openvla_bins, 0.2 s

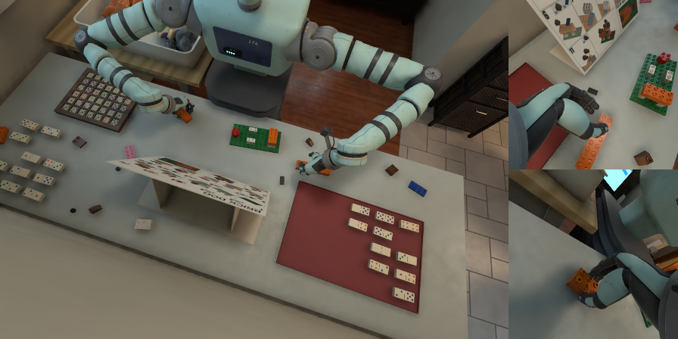R -278 -219 985, -6 39 92, 71 -63 31, 27, tips 13 19 104, 18 58 105, 4 59 105. L 177 -32 846, -6 -29 96, 64 -75 -18, 28, tips 13 -19 104, 18 -59 105, 4 -60 105. Base. Camera 1597, 6 -39 -92

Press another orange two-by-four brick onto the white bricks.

128 124 119 128 128 128 38 128 128 128 128 128 128 128 128 128 128 128 128 128 128 128 90 128 128 128 128 128 128 128 128 128 128 128 128
